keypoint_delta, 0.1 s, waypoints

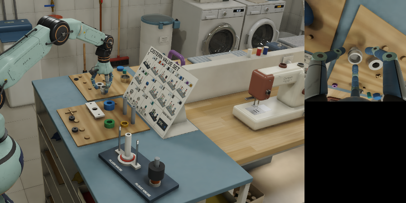R -196 858 1689, 0 100 0, -43 0 90, 56, tips 0 -36 147, 31 18 146, -31 18 147. Base. Camera 902, 3 48 88, 100 -6 0

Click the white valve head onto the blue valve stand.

R500500500496501509505500491t500505500i496498500m504497500 B500500500
